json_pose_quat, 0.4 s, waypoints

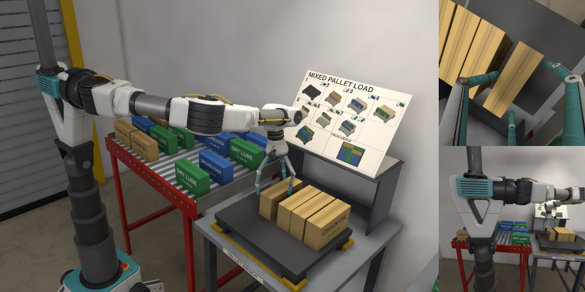R 466 -643 922, -2 -19 -98, 13 97 -19, 131, tips 0 -41 203, 76 44 200, -76 44 200. Base. Camera -515 -1198 1674, 67 59 -46, 66 -75 0
{"arm": {"position": [0.466, -0.643, 0.922], "rotation": [0.002, -0.068, -0.993, 0.096], "gripper": 0.131, "thumb": [0.000, -0.041, 0.203], "index": [0.076, 0.044, 0.200], "middle": [-0.076, 0.044, 0.200]}, "base": [0.000, 0.000, 0.000]}

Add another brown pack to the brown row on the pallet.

{"arm": {"position": [0.465, -0.647, 0.925], "rotation": [0.017, -0.069, -0.966, 0.249], "index": [0.076, 0.043, 0.200], "middle": [-0.075, 0.044, 0.200]}}
